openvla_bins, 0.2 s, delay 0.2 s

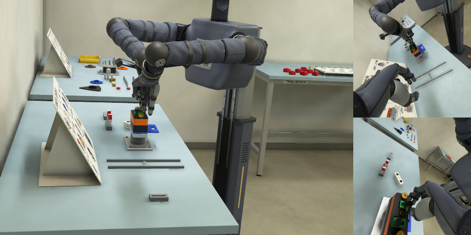R -134 -54 1951, -9 96 26, 13 -25 96, 9, tips 15 34 124, 24 60 125, 7 57 125, -10 42 56, -22 42 51. L -89 -26 1588, -8 96 26, 29 28 -91, 26, tips 14 -26 124, 24 -67 125, 6 -67 125, -10 -40 66, -22 -39 60. Base. Camera 1490, 8 -96 -27

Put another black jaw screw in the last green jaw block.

128 129 128 127 144 133 0 128 128 128 128 128 128 128 128 128 128 128 128 128 128 128 128 128 128 128 128 128 70 128 128 128 128 128 128 128 128 128 128 128 128 128 128 128 128 128 128
